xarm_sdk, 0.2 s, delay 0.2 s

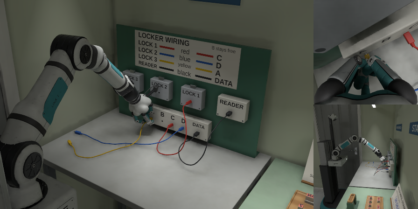R 829 85 64, 61 -13 -78, -79 -11 -60, 32, tips 0 20 121, -21 6 83, 16 21 144, -16 20 144, 11 14 100. Base. Camera -394 -711 788, 77 48 -41, 53 -85 1
arm.set_servo_cartesian([828.8, 84.6, 64.3, -142.6, -9.8, -89.4])
arm.set_gripper_position(172)
arm.move_thumb(0.0, 19.9, 121.4)
arm.move_index(-20.9, 6.0, 82.7)
arm.move_middle(15.8, 21.2, 144.3)
arm.move_ring(-16.0, 20.1, 143.8)
arm.move_little(11.2, 13.6, 100.3)
base.move(0.0, 0.0, 0.0)

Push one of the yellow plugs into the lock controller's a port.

arm.set_servo_cartesian([824.9, 85.3, 65.0, -142.6, -9.8, -89.9])
arm.set_gripper_position(200)
arm.move_thumb(0.0, 26.8, 109.6)
arm.move_index(-19.6, 6.4, 91.8)
arm.move_middle(15.4, 21.0, 146.2)
arm.move_ring(-16.1, 21.6, 147.0)
arm.move_little(17.2, 9.3, 95.1)
